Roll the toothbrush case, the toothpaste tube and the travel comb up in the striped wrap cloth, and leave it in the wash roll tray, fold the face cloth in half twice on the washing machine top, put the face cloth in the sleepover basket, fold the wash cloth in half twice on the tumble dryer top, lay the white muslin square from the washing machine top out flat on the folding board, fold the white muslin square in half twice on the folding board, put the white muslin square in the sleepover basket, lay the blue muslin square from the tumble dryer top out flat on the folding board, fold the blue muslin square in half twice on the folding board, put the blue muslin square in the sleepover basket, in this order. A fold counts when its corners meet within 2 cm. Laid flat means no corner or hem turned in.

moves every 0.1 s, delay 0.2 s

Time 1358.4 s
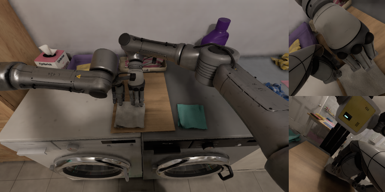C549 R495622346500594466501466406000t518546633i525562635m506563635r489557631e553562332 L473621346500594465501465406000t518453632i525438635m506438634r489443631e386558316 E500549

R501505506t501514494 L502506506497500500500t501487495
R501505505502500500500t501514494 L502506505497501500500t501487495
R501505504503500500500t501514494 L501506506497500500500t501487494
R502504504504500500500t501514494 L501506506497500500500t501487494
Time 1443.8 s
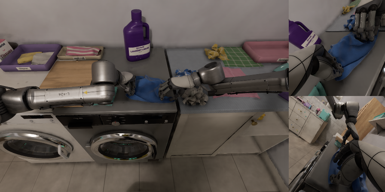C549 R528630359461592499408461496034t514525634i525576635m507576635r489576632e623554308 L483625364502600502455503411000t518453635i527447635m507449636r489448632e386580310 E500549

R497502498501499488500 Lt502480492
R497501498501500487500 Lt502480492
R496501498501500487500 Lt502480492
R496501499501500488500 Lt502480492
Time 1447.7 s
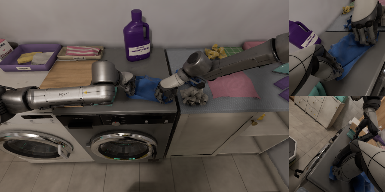C549 R526633358497600499401497490004t518546630i524565634m507567633r489566632e607534320 L483625364502600502455503411000t518453634i527447635m507449636r489448632e386580310 E500549

Rt498495502r500498500 Lt502480492
Rt499495502i500501501 Lt502480492
R501503499500500500500t499495502 Lt502480492
R501503499500500501500i501502501r500502500 Lt502480492
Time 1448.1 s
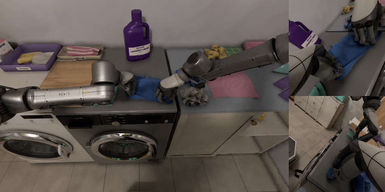C549 R526633358497600499401497490010t517541632i524565634m507567634r489563632e606534320 L483625364502600502455503411000t518453635i527447635m507449636r489448632e386580310 E500549

Ri501502501m500501501r500504500 Lt502480492
R501503499500500501500t499500500i500499500m500499500r500499500 Lt502480492
R501503499500500502500t500505499i499496499m500498500 Lt502480492
R501503499500500502500t501511497i499493498m500496499 Lt502480492
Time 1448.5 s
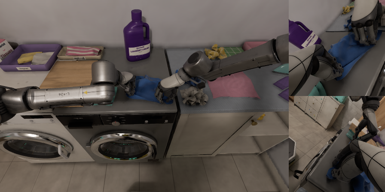C549 R526633359496600499401496490012t517540633i525567635m507568635r489566632e607534320 L483625364502600502455503411000t518453635i527447635m507449636r489448632e386580310 E500549

Rt501511497i499493498 Lt502480492
R501502499500500501500t500507498m500497499r500499500 Lt502480491
Rt499501500i500497499r500498500 Lt502480491
Rt498497501i500498500 Lt502480492
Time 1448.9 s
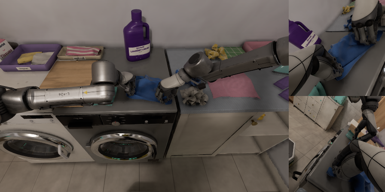C549 R526633358493600499401493490000t519549631i524562634m507564634r489563632e608536319 L483625364502600502455503411000t518453635i527447635m507449636r489448632e386580310 E500549

Rt498495502i500499500m500500501 Lt502480492
Rt498494502i501500500m500501501 Lt502480492
Rt499501500i500497499m500499500r500499500 Lt502480492
Rt500508497i499493498m500497499 Lt502480492
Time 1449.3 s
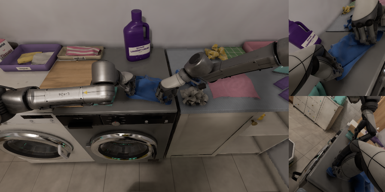C549 R526633358493600499401493490000t518547632i524562634m507563634r489561632e609536319 L483625364502600502455503411000t518453635i527447635m507449636r489448632e386580310 E500549

R501503499t500511496i499492498m500496499 Lt502480492
Rt500510496i499493498 Lt502480492
Rt500508497i499493498m500498499r500499500 Lt502480492
Rt500508497m500498500r500498500 Lt502480492
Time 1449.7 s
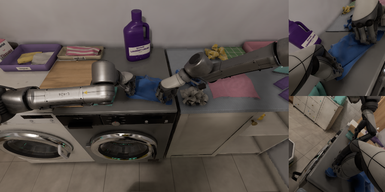C549 R526633358493600499401493490000t519551630i524560634m507560634r489560632e609536319 L483625364502600502455503411000t518453635i527447635m507449636r489448632e386580310 E500549

R500499499500500500500t498490504i501503501m500502502 Lt502480492
Rt499494504i501499501m500499502r500495500 Lt502480492
Rt499496503i500497501m500497501r500494500 Lt502480492
Rt500500501m500495500r500494500 Lt502480492
Rt500502501i500494500m500495500 Lt502480491
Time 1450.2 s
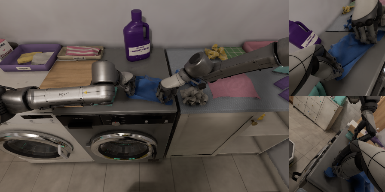C549 R525633358492600499401492490000t518547633i525561635m507560635r489557632e609536319 L483625364502600502455503411000t518453635i527447635m507449636r489448632e386580310 E500549

Ri500493499m500495500 Lt502480491
Rt500502500i500492498m500494499 Lt502480492
Rt501506498i498493498m500497499 Lt502480492
Rt501514495i497489496m499495497 Lt502480492
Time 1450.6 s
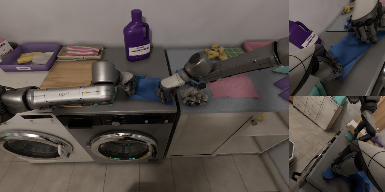C549 R525632358492600499401492490000t518548635i526558637m507556636r489551632e609536319 L483625364502600502455503411000t518453634i527447635m507449636r489448632e386580310 E500549

R501501500t502517493i497488495 Lt502480492
R501495499500501500500t501509496i498494498m500499498r500504500 Lt502480492
R502488499500502500500t500502498i498495498m500500499r500503500 Lt502480492
R502484498501505501500t499494500i499501499m500505500r500507500 Lt502480492
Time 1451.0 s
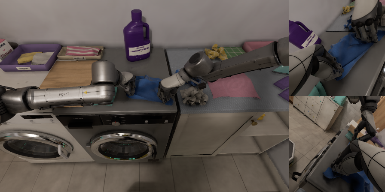C549 R526632358493600499401493490000t518549634i526557636m506553635r489551632e609536319 L483625364502600502455503411000t518453635i527447635m507449636r489448632e386580310 E500549

R502485497501508501500t499496500i499499499m500502500r500503500 Lt502480492
R503488497500512501500t499495501i500504500m500505501r500505500 Lt502480492
R503490498500514501500i500501499m500502500r500502500 Lt502480492
R503490498500515501500t499495500i500504499m500505500r500505500 Lt502480492
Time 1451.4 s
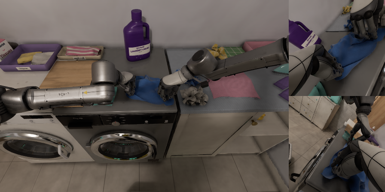C549 R526627358492600500400492497000t518545634i525558636m506557635r489557632e612532316 L483625364502600502455503411000t518453635i527447635m507449636r489448632e386580310 E500549

R503490497500515500500t500498500i500501500m500501500r500501500 Lt502480492
R503490497501515500500t499496499i500504500m500504500r500504500 Lt502480492
R503491497501515501500t500498500i500502500m500502500r500502500 Lt502480492
R503492497500515501500t499495500i500505500m500505500r500505500 Lt502480492
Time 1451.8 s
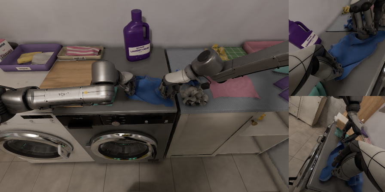C549 R528623357491600502402491519004t517540635i525561635m506561635r489561632e615527313 L483625364502600502455503411000t518453635i527447635m507449636r489448632e386580310 E500549

R502494497499515500500t500498500i500502500m500502500r500502500 Lt502480492
R501496497499515499500t499496500i500504500m500504500r500505500 Lt502480492
R501497497500515498500t500499500i500501500m500501500r500502500 Lt502480492
R501498497500515498500t499496500i500505500m500505500r500505500 Lt502480491
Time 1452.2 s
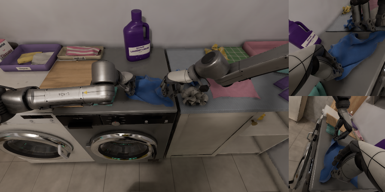C549 R529620357491600503409490540012t516536634i525565635m506565635r489565632e617522310 L483625364502600502455503411000t518453635i527447635m507449636r489448632e386580310 E500549

R501498496499515498500t500498500i500502500m500502500r500501500 Lt502480491
R501498496499515499500t499495500i500505500m500505500r500504500 Lt502480492
R501498497500515499500t500498500i500501500m500501500r500501500 Lt502480492
R501498497500515498500t499496500i500504500m500504500r500504500 Lt502480492
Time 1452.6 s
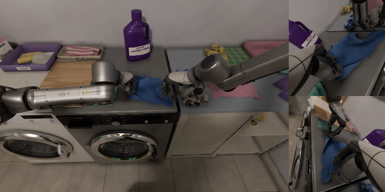C549 R530620356494600504420493559020t516533634i525569635m506569635r489569632e614516310 L483625364502600502455503411000t518453634i527447635m507449636r489448632e386580310 E500549

R501497497499513498500t499494500i500506500m500506500r500507500 Lt502480492
R501498498499508499500t499491500i500509500m500509500r500509500 Lt502480492
Lt502480492
Lt502480492
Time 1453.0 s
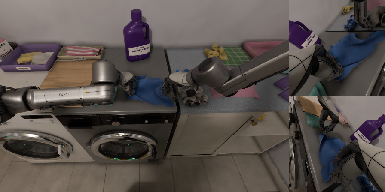C549 R530619355496600504434495575029t515528634i525573635m506573635r489574632e611512311 L483625364502600502455503411000t518453635i527447635m507449636r489448632e386580310 E500549

Lt502480492
R499500498501501500500t500501500i500499500m500499500r500499500 Lt502480492
R500505495500505499500e502509503 Lt502480492
R501511492500509499500t500503500m500498500r500497500e502516505 Lt502480492
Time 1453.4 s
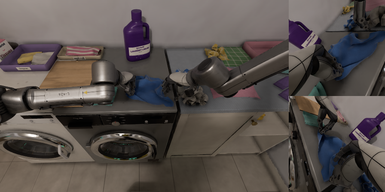C549 R531619355497600503436495577042t514522634i525580635m507580635r489580632e610511311 L483625364502600502455503411000t518453635i527447635m507449636r489448632e386580310 E500549

R501514492500512499500m500500501e504521506 Lt502480492
R501514492500512499500t501507499i499498500m500499500e504523506 Lt502480492
R501514494500509499500t500501500i500499500m500498500e505525505 Lt502480492
R500515495500507500500t500501499e503525505 Lt502480492
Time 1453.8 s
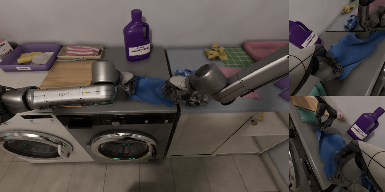C549 R531623353498600504446496584038t514524634i525579635m507578635r489578632e612517312 L483625364502600502455503411000t518453635i527447635m507449636r489448632e386580310 E500549

R499516497500506500500t500498500i500499500e501523506 Lt502480491
R499514498500504500500e498517506 Lt502480491
R499508499 Lt502480492
R500502499 Lt502480492
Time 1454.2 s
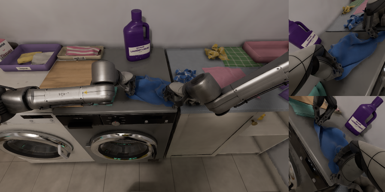C549 R531630351499600503456497590034t515527634i525577635m506577635r489577632e613527314 L483625364502600502455503411000t518453635i527447635m507449636r489448632e386580310 E500549

Lt502480492
Lt502480492
Lt502480492
R500500499 Lt502480492
